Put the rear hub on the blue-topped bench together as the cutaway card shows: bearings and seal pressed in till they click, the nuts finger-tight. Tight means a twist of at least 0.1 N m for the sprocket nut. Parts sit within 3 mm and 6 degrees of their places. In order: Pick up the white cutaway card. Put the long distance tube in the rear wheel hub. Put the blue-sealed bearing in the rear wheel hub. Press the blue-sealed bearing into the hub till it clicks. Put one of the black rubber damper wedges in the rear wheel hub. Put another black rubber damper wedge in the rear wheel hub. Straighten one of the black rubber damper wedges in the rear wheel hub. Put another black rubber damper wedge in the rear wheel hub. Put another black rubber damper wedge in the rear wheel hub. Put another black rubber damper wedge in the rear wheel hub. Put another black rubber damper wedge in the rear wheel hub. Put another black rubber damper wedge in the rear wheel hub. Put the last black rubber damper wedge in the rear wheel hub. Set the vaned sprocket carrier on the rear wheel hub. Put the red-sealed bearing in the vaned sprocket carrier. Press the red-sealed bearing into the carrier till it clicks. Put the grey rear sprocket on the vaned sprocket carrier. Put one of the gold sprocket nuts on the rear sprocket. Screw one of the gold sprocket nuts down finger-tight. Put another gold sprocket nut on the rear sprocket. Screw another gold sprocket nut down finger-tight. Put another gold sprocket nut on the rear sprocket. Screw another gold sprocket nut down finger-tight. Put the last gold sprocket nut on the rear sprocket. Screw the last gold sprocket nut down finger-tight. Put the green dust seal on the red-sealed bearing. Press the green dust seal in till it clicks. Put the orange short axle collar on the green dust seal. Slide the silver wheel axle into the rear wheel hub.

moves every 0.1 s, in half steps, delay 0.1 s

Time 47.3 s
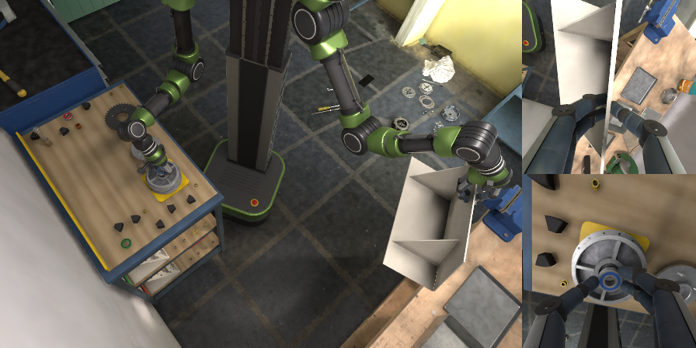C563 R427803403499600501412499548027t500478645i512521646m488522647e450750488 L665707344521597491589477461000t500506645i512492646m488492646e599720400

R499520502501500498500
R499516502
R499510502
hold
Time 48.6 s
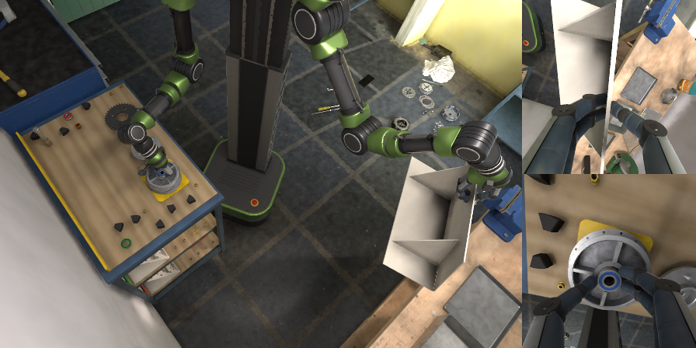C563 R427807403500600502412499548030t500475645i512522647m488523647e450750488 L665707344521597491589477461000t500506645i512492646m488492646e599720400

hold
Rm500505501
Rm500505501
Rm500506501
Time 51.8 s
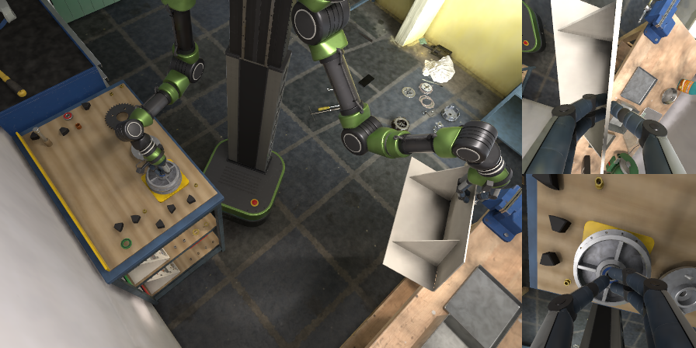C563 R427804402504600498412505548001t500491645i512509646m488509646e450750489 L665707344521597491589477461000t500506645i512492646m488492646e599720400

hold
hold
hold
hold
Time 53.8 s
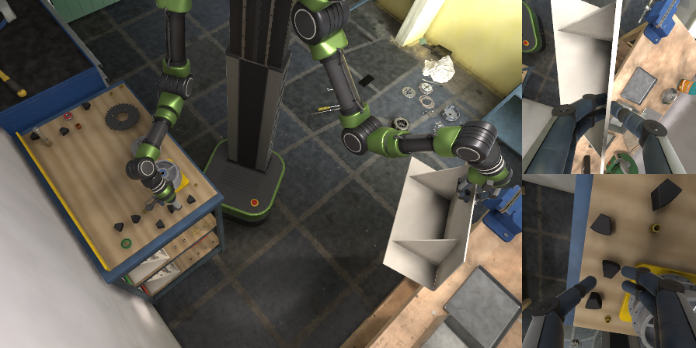C563 R437813371500600500414500551034t500474645i512525646m488525647e443746463 L665707344521597491589477461000t500506645i512492646m488492646e599720400

hold
hold
R497510503
R497524503
R499534502 Li500519490
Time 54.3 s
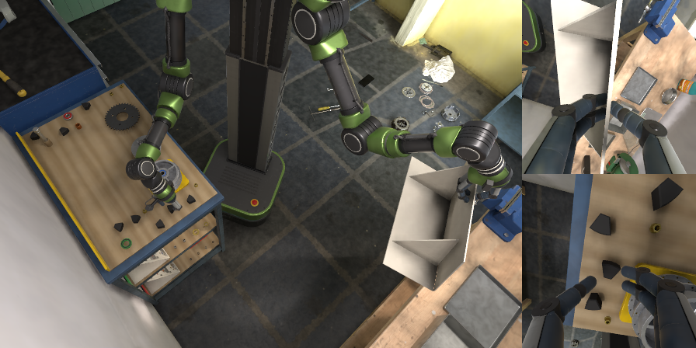C563 R437814371500600500414500551034t500474645i512525646m488525647e443746463 L665707344521597491589477461000t500506645i512492646m488492646e599720400

R499536502
R499532502
R499528504
hold
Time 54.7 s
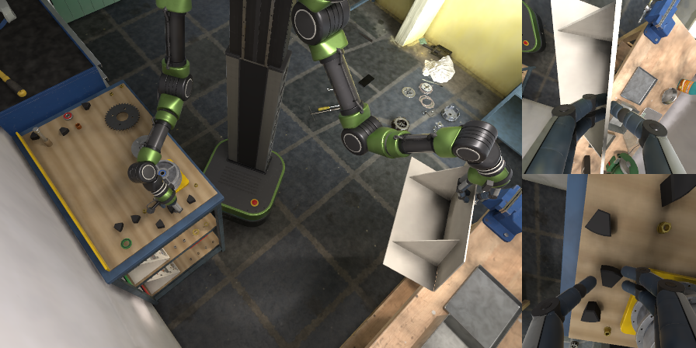C563 R437821371500600500414500551034t500474645i512525646m488525647e443746462 L665707344521597491589477461000t500506645i512492646m488492646e599720400

R499508504
hold
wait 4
R499498502t500505500i500496500m500495500
hold
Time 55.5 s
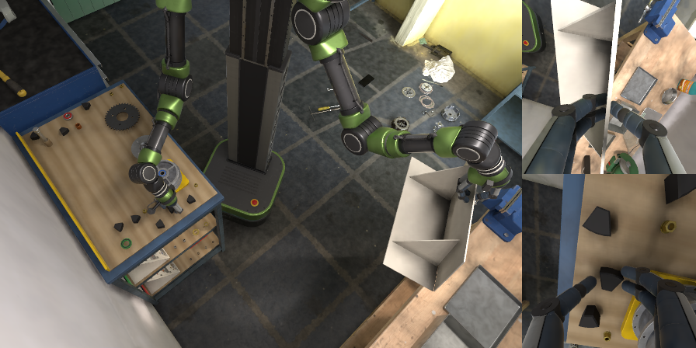C563 R437822371500600500414500551034t500474645i512525646m488525647e443746462 L665707344521597491589477461000t500506645i512492646m488492646e599720400

Rt500505500m500495500
Rt500505500i500496500m500495500
Rt500505500i500496500m500495500
Rt500505500i500496500m500495500
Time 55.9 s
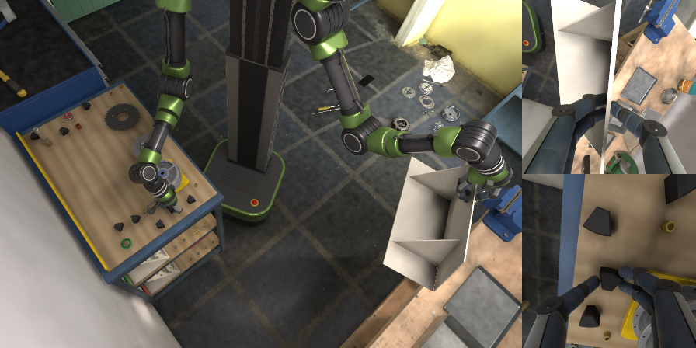C563 R437822371500600500414500551024t500480645i512521646m488520647e443746462 L665707344521597491589477461000t500506645i512492646m488492646e599720400

Rt500499500i500496501m500499500
Rt500503499i500499500m500497499
Rt500508497i500496498m500493497
Rt500513495i500493497m500490496
Rt500510496i500495498m500492497
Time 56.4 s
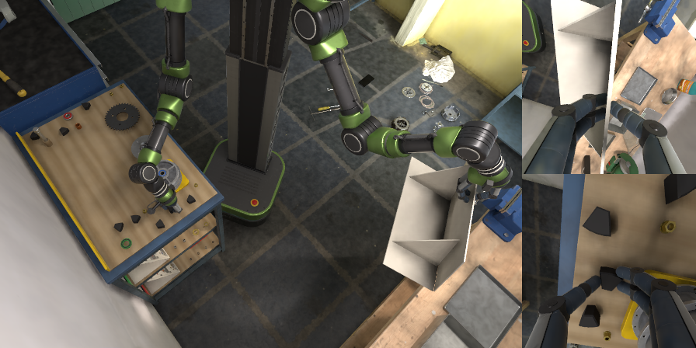C563 R437822371500600500414500551019t500481645i512518647m488518647e443746462 L665707344521597491589477461000t500506645i512492646m488492646e599720400

Rt500509497i500495498
Rm500491497
hold
hold
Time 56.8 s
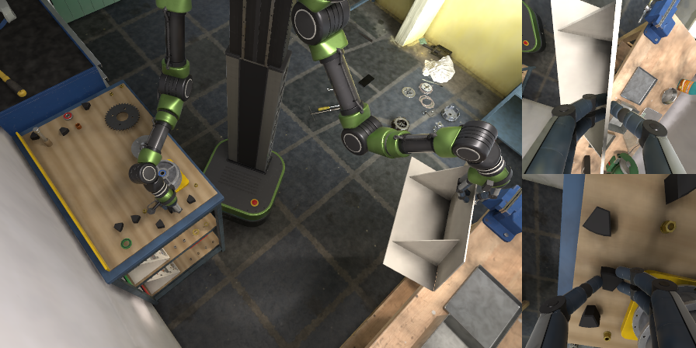C563 R437822371500600500414500551017t500483645i512518646m488518647e443746462 L665707344521597491589477461000t500506645i512492646m488492646e599720400

R499482502500502500500
R499460502500504500500
R496430507500508500500
R490408515500512500500
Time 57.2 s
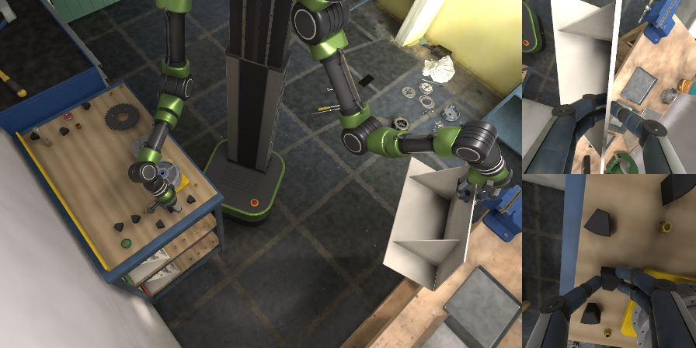C563 R437818371500600500415500552017t500483645i512518646m488518647e443746464 L665707344521597491589477461000t500506645i512492646m488492646e599720400

R473398537501520502500
R455402562501524502500t500509497i500494498m500490497
R438430588502526501500t500510496i500493498m500489496
R425460602502526501500t500512496i500492498m500488496
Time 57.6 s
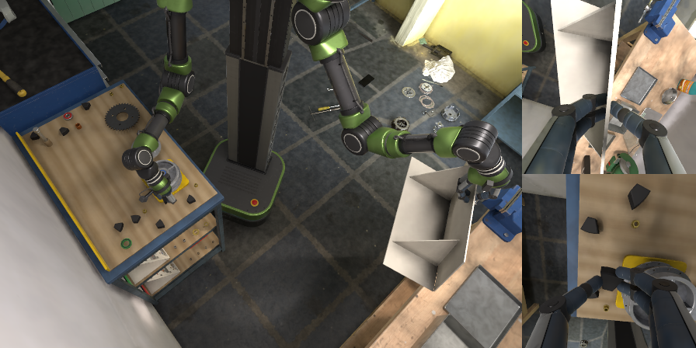C563 R432800378499600500422499562017t500483645i512518646m488518647e445748473 L665707344521597491589477461000t500506645i512492646m488492646e599720400

R423484605502524501500
R429496595502520501500t500511496
R449508570502514501500
R467516545502510501500
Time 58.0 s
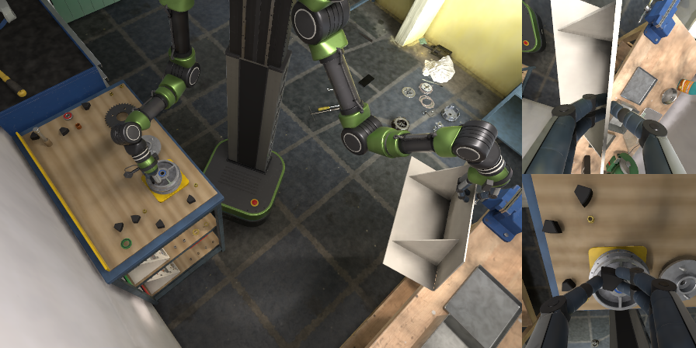C563 R420797395499600501431499572017t500484645i512517646m488518647e448749485 L665707344521597491589477461000t500506645i512492646m488492646e599720400

R484514523
Rt500507498i500495498m500491497
hold
hold
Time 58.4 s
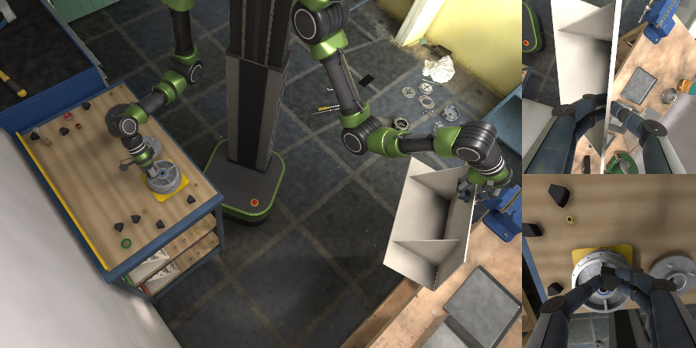C563 R417799399498600502433498575017t500483645i512517646m488518647e449750486 L665707344521597491589477461000t500506645i512492646m488492646e599720400

hold
hold
hold
hold
hold
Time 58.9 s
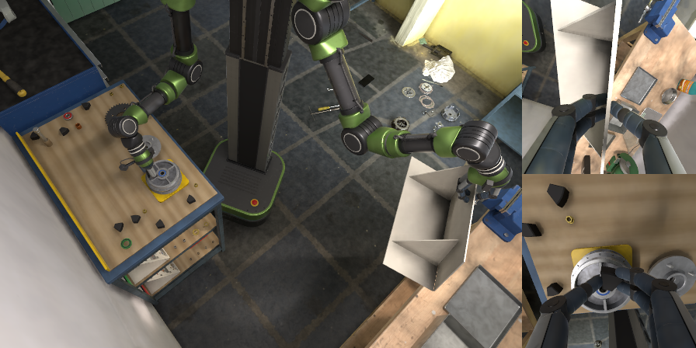C563 R417799399498600502433497575017t500483645i512517646m488518647e449750486 L665707344521597491589477461000t500506645i512492646m488492646e599720400

R497512503
R497524505
R497530505
R497526505
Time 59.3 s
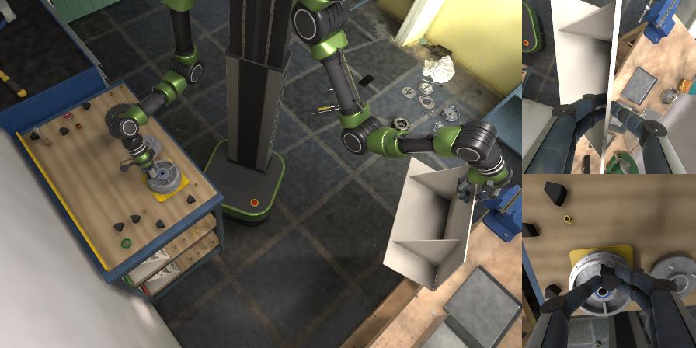C563 R417803399498600502433497575017t500483645i512517646m488518647e449750486 L665707344521597491589477461000t500506645i512492646m488492646e599720400

R499522502
R498518501
R498514501t500509497
Rt500510496i500495499m500490497
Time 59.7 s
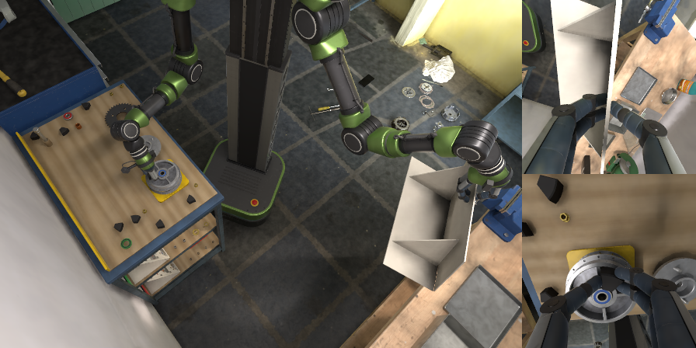C563 R417805399498600502434497575017t500483645i512516645m488517646e449749486 L665707344521597491589477461000t500506645i512492646m488492646e599720400

Rt500511496i500495499m500489497
Rt500512495i500494498m500488496
Rt500511496m500489497
R496504501
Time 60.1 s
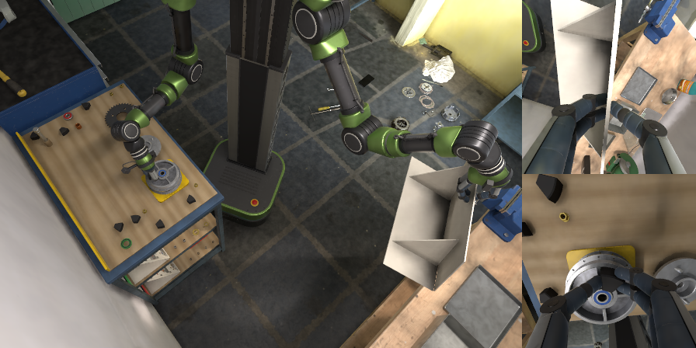C563 R417806399498600502434497575016t500484645i512516645m488518646e449750486 L665707344521597491589477461000t500506645i512492646m488492646e599720400

R496496501
R496490501
R496482501m500487495
R497478503
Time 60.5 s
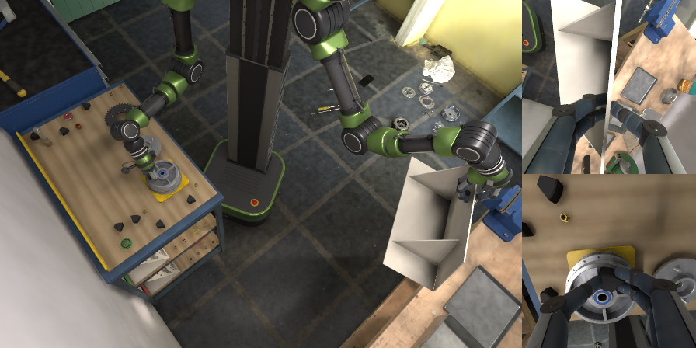C563 R417805399498600502433497575016t500484645i512517645m488518647e449750486 L665707344521597491589477461000t500506645i512492646m488492646e599720400

R499482504t500509497i500495499m500488496
Rt500507498i500497500m500490497
hold
hold
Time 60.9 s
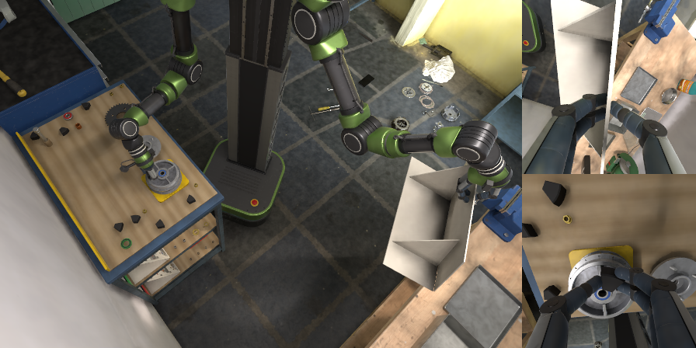C563 R417802399498600502433497575017t500483645i512517646m488518647e449750486 L665707344521597491589477461000t500506645i512492646m488492646e599720400

hold
hold
hold
R497502503501500496500
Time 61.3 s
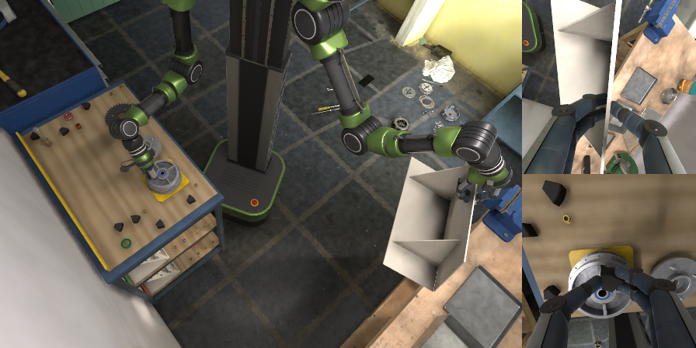C563 R417802399498600502433497575017t500483645i512517646m488518647e449750486 L665707344521597491589477461000t500506645i512492646m488492646e599720400

R497504503500500492500
R497510503
R497516503498500494500
R498520501
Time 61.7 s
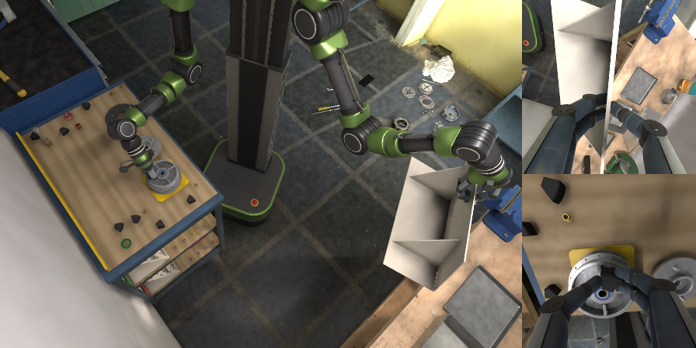C563 R417803399502600502433500575017t500483645i512517646m488518647e448750485 L665707344521597491589477461000t500506645i512492646m488492646e599720400

R498518501
hold
Rt500509497i500496498
Rt500510496i500495498m500488496
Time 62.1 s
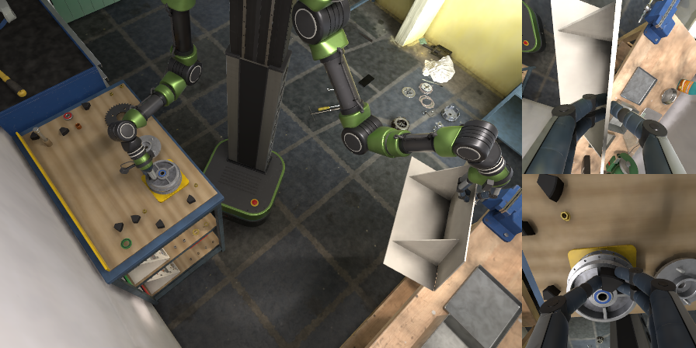C563 R417805399503600502433501575017t500483645i512516646m488518647e448749485 L665707344521597491589477461000t500506645i512492646m488492646e599720400

Rt500512496i500494498
R496506501t500511496
R496504501
R496498501
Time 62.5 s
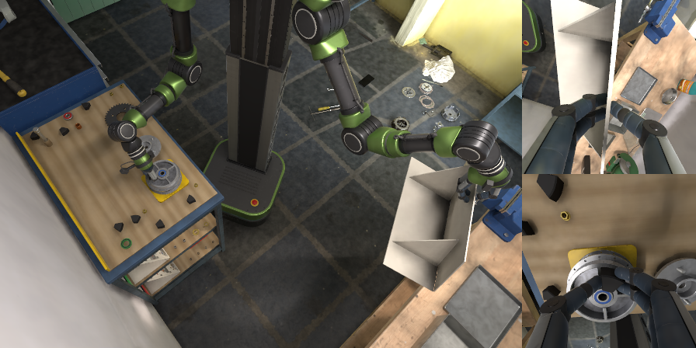C563 R417806399503600502433501575017t500483645i512516645m488518647e448749485 L665707344521597491589477461000t500506645i512492646m488492646e599720400

R496490501
R496484501
R499480502
R499484504
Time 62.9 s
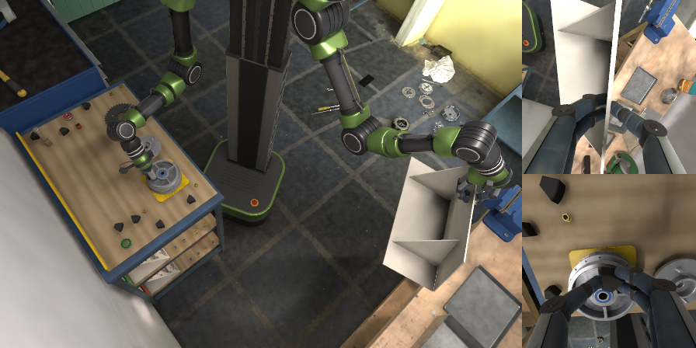C563 R416803399503600502433501575017t500483645i512516646m488518647e448750485 L665707344521597491589477461000t500506645i512492646m488492646e599720400

hold
hold
R499498502
hold
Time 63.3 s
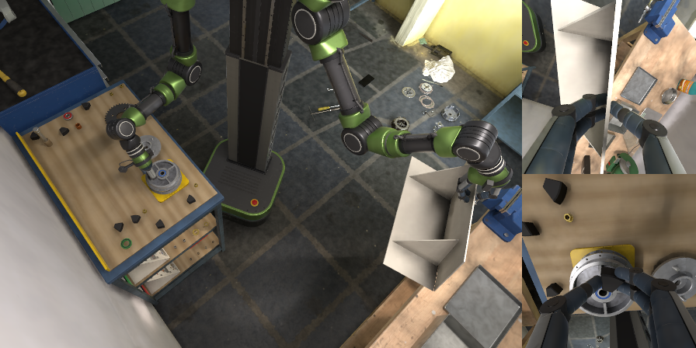C563 R417802399503600502433501575017t500483645i512516646m488518647e448750485 L665707344521597491589477461000t500506645i512492646m488492646e599720400

hold
hold
R499502502503498497500
R497504505507498494500
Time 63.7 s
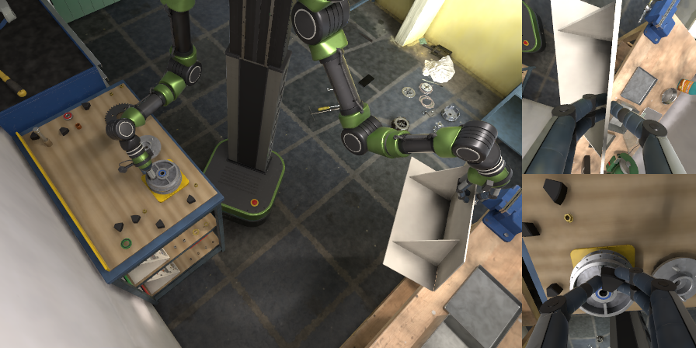C563 R416802399503600502433501574017t500483645i512516646m488518647e448749485 L665707344521597491589477461000t500506645i512492646m488492646e599720400

R497510503507498494500
R497514503
R498518501501500498500
R500518500
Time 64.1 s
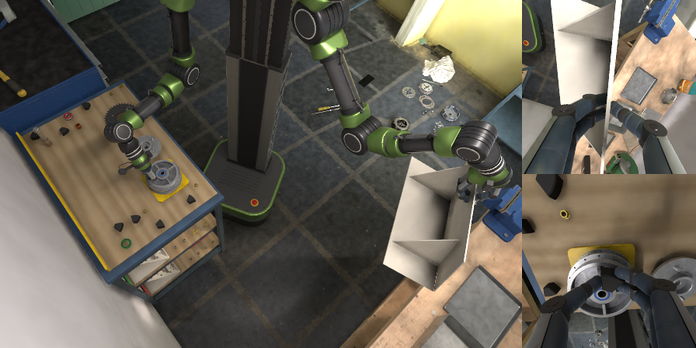C563 R416805399506600505433500574017t500483645i512516646m488518647e446749483 L665707344521597491589477461000t500506645i512492646m488492646e599720400

R500512500
hold
hold
hold
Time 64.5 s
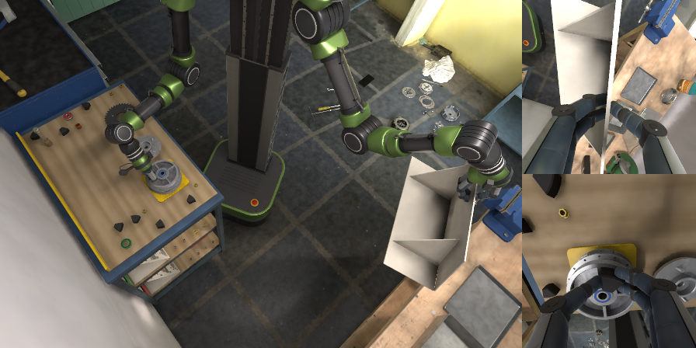C563 R417805399506600505433500574016t500484645i512516645m488518647e446749482 L665707345521597491589477461000t500506645i512492646m488492646e599720400

R496500501
hold
hold
hold
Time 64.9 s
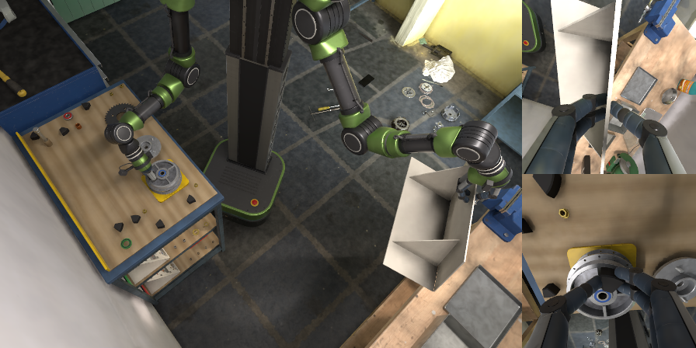C563 R417805399506600506433500574016t500484645i512516646m488518647e446749482 L665707344521597491589477461000t500506645i512492646m488492646e599720400

R499500502
hold
Rm500487495
hold
R499500502
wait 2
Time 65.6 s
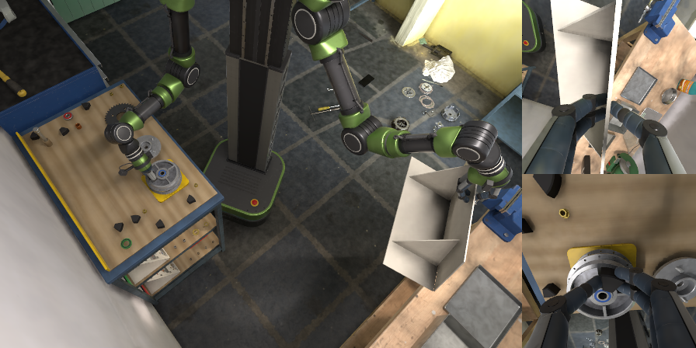C563 R417805399506600505433500574016t500484645i512516646m488518647e446749482 L665707344521597491589477461000t500506645i512492646m488492646e599720400

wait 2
Rt500506498i500496499m500492498
Rt500501500i500499500m500499500
Rt500499500i500501500m500501500
Rt500497500i500503500m500503500
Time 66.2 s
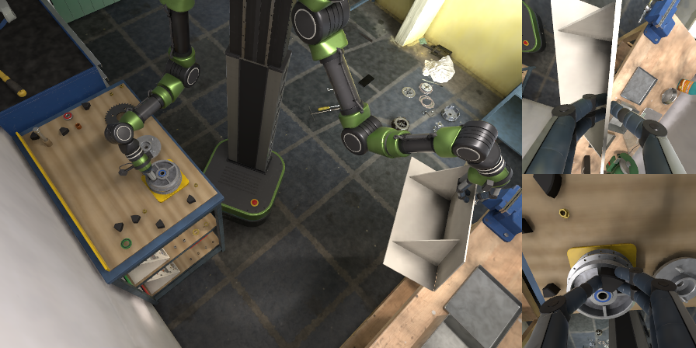C563 R417805399506600505433500574017t500483645i512517646m488518647e446749483 L665707344521597491589477461000t500506645i512492646m488492646e599720400

Rt500496500i500504500m500503500
Rt500492500i500508500m500507499
Rt500492500i500509500m500507499
Ri500506500m500505499
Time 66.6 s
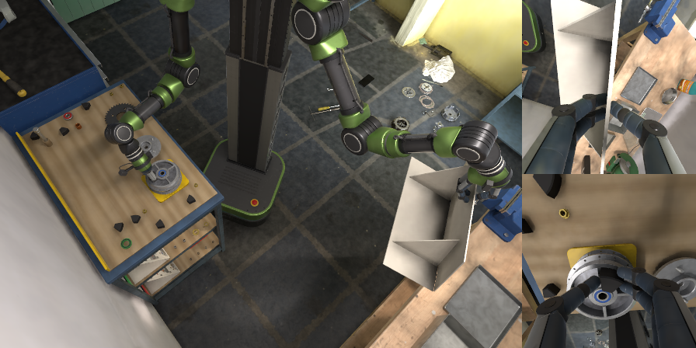C563 R417805399506600505433500574026t500478645i512521646m488522647e446749483 L665707344521597491589477461000t500506645i512492646m488492646e599720400

Rm500502500
Ri500501501
hold
hold
R499492502497500503500
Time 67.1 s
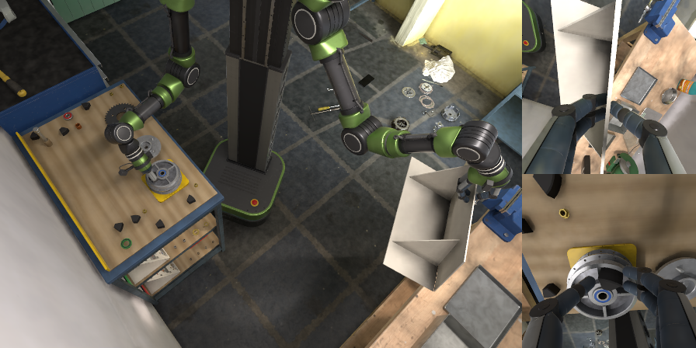C563 R417805399506600505433500574038t500472645i512527647m488527646e446749483 L665707344521597491589477461000t500506645i512492646m488492646e599720400

R499484502494500508500
R502478506493500510500
R504476507492500508500
R502482508493500506500
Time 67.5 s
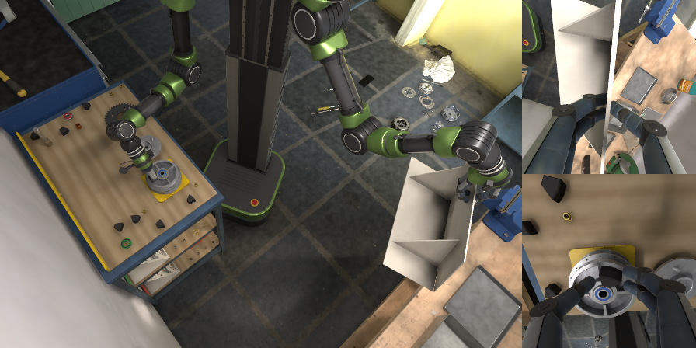C563 R417803399502600502433500574038t500472645i512527647m488527646e448749485 L665707344521597491589477461000t500506645i512492646m488492646e599720400

hold
hold
R499500502
hold
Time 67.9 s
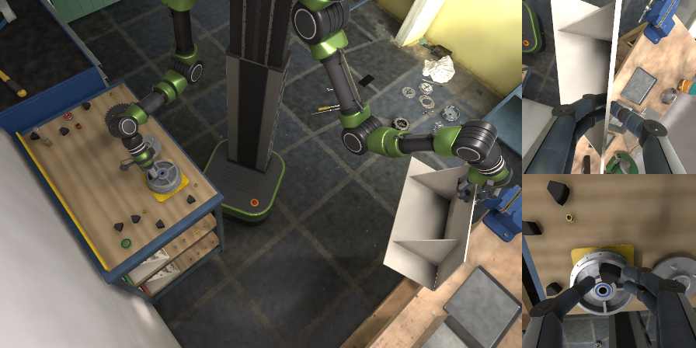C563 R417801399500600500433500574038t500472645i512527647m488527646e449750487 L665707344521597491589477461000t500506645i512492646m488492646e599720400

hold
hold
Rt500504500i500495500m500496500
hold
Rt500504500i500495499m500496500
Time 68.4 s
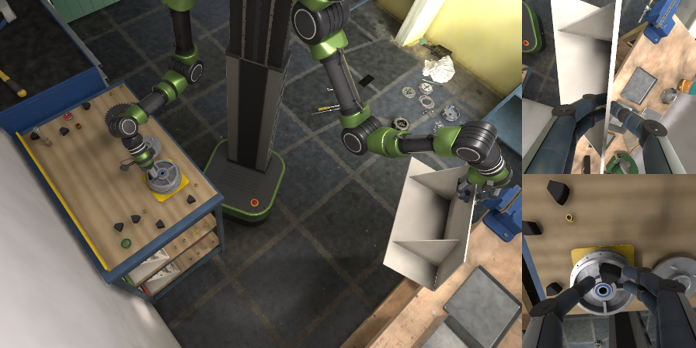C563 R417801399500600500433500574037t500473645i512526647m488527646e449750487 L665707344521597491589477461000t500506645i512492646m488492646e599720400

Rt500504501i500495500m500496501
Rt500504500i500495500m500496500
Rt500504500m500495500
Rt500505500i500495500m500494500
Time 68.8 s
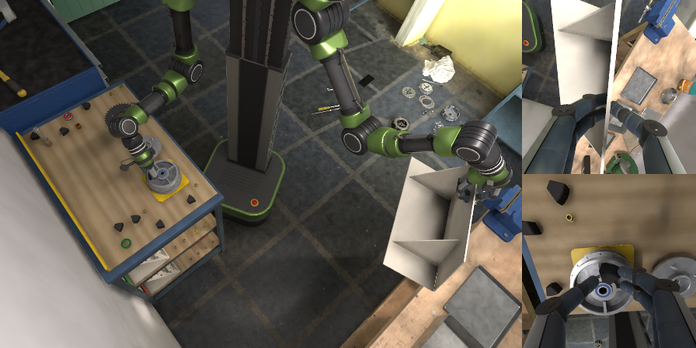C563 R417801399500600500433500574024t500479645i512519647m488521647e449750487 L665707344521597491589477461000t500506645i512492646m488492646e599720400

Rt500505500i500495500m500495500
Rt500505500i500495500m500495500
Rt500505500i500495500m500495500
Rt500505500i500495500m500495500
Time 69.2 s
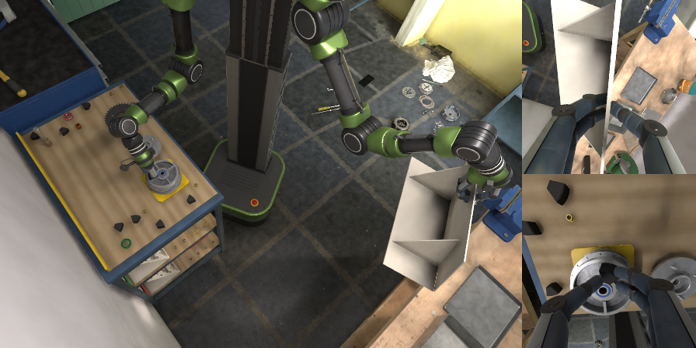C563 R417801399500600500433500574014t500484645i512515647m488516647e449750487 L665707344521597491589477461000t500506645i512492646m488492646e599720400

Rt500505500i500495500m500495500
Rt500505500i500495500m500495500
Rt500505500i500495500m500495500
Rt500505500i500495500m500494500
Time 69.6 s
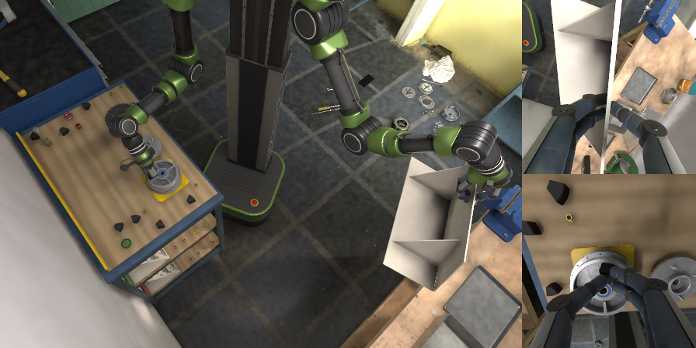C563 R417801399500600500433500574003t500490645i512509647m488510647e449750487 L665707344521597491589477461000t500506645i512492646m488492646e599720400

Rt500503499i500497499m500497499
Rt500510495i500491496m500491496
Rt500518490i500485493m500485493
R499502502t500523486i500481490m500481490
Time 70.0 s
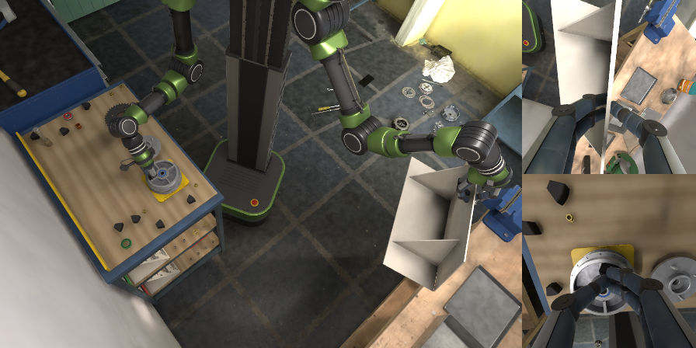C563 R417801399500600500433500574000t500495644i512505646m488505646e449750487 L665707344521597491589477461000t500506645i512492646m488492646e599720400

R499508502
R499512502
R499512502
R499508502
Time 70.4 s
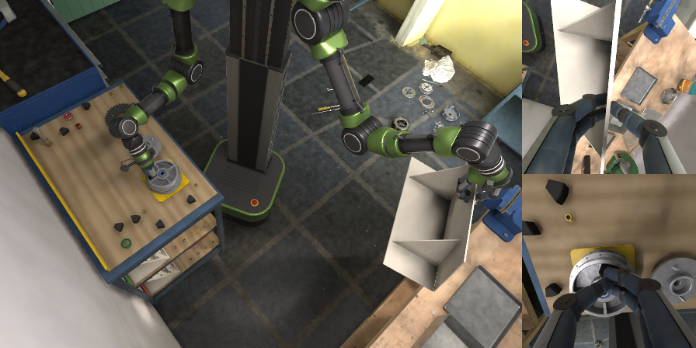C563 R417802399500600500433500574000t500499642i512502645m488502645e449750487 L665707344521597491589477461000t500506645i512492646m488492646e599720400

hold
Rt500517489
R497506505
hold
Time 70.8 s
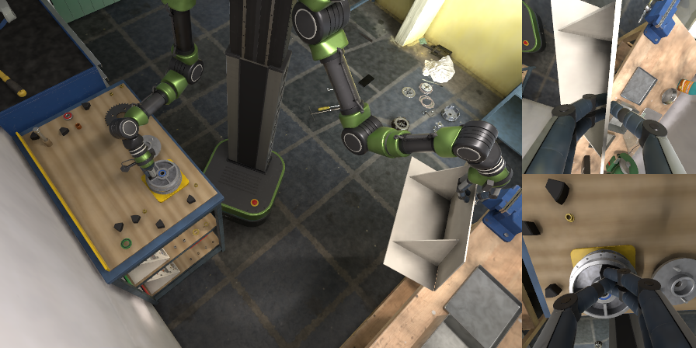C563 R417803399500600500433500574000t500500641i512501645m488501645e449750487 L665707344521597491589477461000t500506645i512492646m488492646e599720400

Rt500517490
R499500502
hold
hold
hold
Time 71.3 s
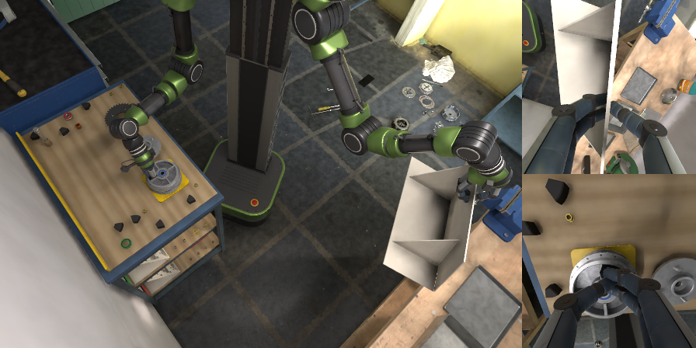C563 R417803399500600500433500574000t500500641i512501645m488501645e449750487 L665707344521597491589477461000t500506645i512492646m488492646e599720400

R499500502
hold
hold
hold
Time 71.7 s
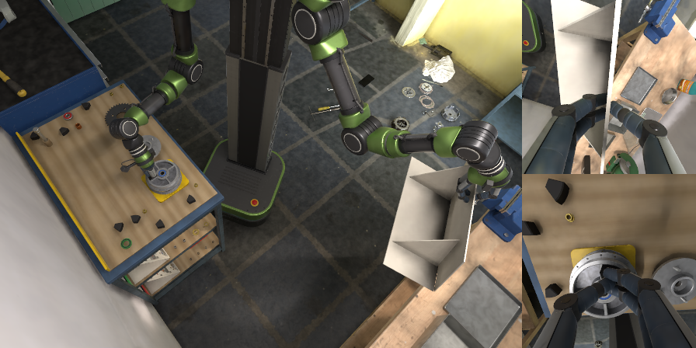C563 R417803399500600500433500574000t500500642i512501645m488501645e449750487 L665707344521597491589477461000t500506645i512492646m488492646e599720400

Rt500516490i500485492m500486492
Rt500504497i500497497m500497497
Rt500483503i500515501m500515501
Rt500475504i500522502m500522502
